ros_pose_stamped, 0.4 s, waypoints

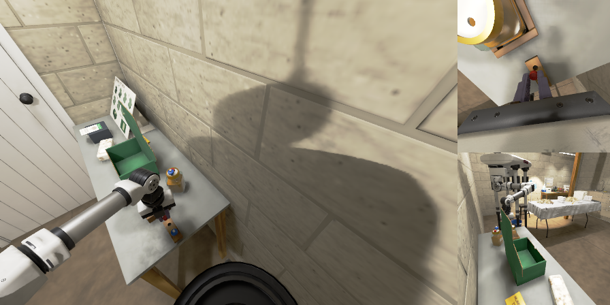R 533 283 77, 0 0 -100, 53 -85 0, 16. Base. Camera 252 8 699, 73 7 -68, 9 -100 0
pose: {position: {x: 0.5332, y: 0.2827, z: 0.0766}, orientation: {x: 0.961, y: 0.277, z: 0.001, w: 0.000}}
gripper: {position: 0.0164}
base: {forward: 0.0000, left: 0.0000, turn_left: 0.000}

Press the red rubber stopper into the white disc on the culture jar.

pose: {position: {x: 0.5802, y: 0.3419, z: 0.1669}, orientation: {x: 0.954, y: 0.300, z: -0.001, w: 0.000}}
gripper: {position: 0.0096}
base: {forward: 0.0002, left: 0.0001, turn_left: 0.000}
